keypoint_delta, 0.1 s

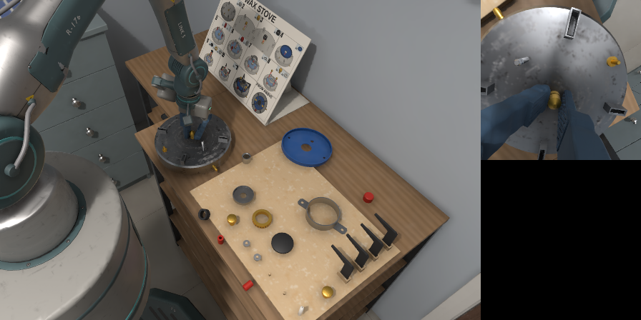R -156 833 763, -10 99 3, -96 -10 25, 17. Camera 893, 0 78 62, 100 1 0

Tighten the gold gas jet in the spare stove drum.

R500500500496500500504501498
